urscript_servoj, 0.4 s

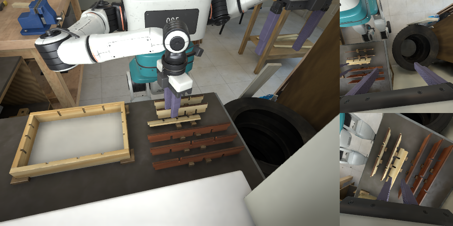R joints 96 25 -81 102 -82 100 -26, 419 -68 110, 0 1 -100, 97 24 1, 32. L joints 139 48 -106 92 -56 110 -134, 404 271 299, 0 0 -100, 0 100 0, 128. Torso joints 254. Base. Camera 823 -205 576, -63 21 -75, 26 96 5
servoj([1.6790, 0.4375, -1.4141, 1.7783, -1.4339, 1.7385, -0.4492]) # right
rq_move(191) # right
servoj([2.4308, 0.8381, -1.8427, 1.6097, -0.9822, 1.9247, -2.3408]) # left
rq_move(0) # left
set_torso([0.254])
set_base([0.000, 0.000, 0.0000])

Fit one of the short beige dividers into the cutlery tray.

servoj([1.6372, 0.3057, -1.4740, 1.7252, -1.4927, 1.6750, -0.1411]) # right
rq_move(255) # right
set_base([0.000, 0.000, -0.0001])
